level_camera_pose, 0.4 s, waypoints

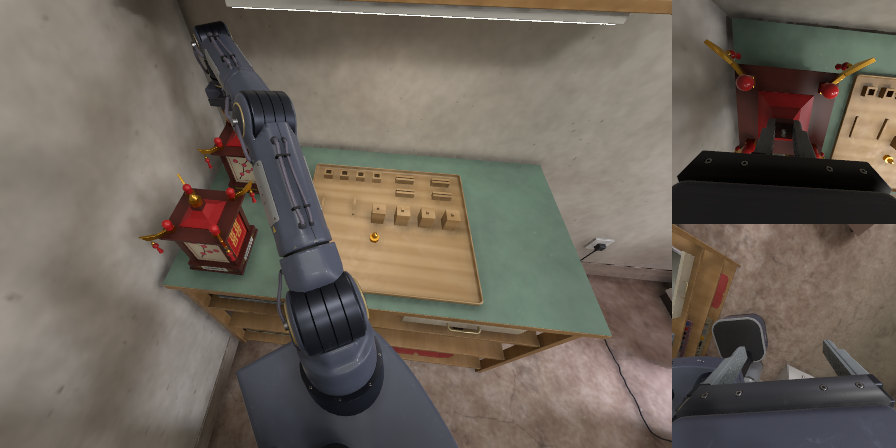R 545 376 -307, 0 100 0, 47 0 -88, 110. L -275 511 704, 0 100 0, 99 0 -11, 23. Base. Head 62 55. Camera 723, 0 82 57, 100 0 0
R636594173500600500547500412110 L431628426500600500599500489023 B500500500 E500500

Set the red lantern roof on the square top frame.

L431631426501600500599499488001 B500500499
